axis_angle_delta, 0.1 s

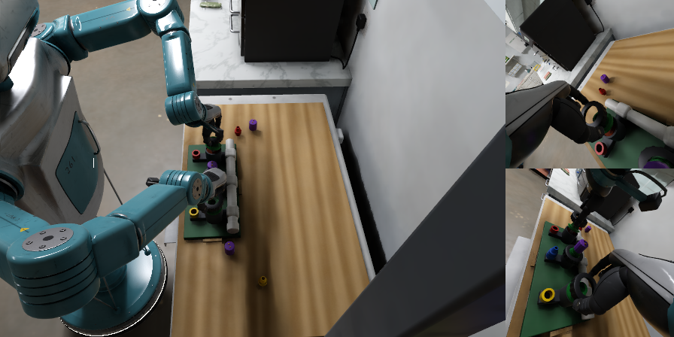R 479 -99 116, 0 0 -100, 58 81 0, 33, tips 16 13 124, 15 78 125, 6 45 63. L 477 107 125, 0 -1 -100, -36 -93 0, 30, tips 16 -21 124, 15 -87 127, 6 -45 63. Base. Camera 526 -589 900, 6 60 -80, 100 -6 3

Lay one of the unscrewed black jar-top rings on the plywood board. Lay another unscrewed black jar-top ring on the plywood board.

right position: -0.6 -1.5 1.7; rotation: 0.01 0.00 -1.00 2.9; gripper: 1.8; thumb: 0.1 1.6 -0.2; index: 0.1 -1.6 -0.2; middle: 0.0 0.0 0.0
left position: -0.8 3.1 1.1; rotation: 0.06 0.00 -1.00 8.2; gripper: 1.5; thumb: 0.0 -1.0 -0.2; index: 0.1 1.2 0.0; middle: 0.0 0.0 0.0
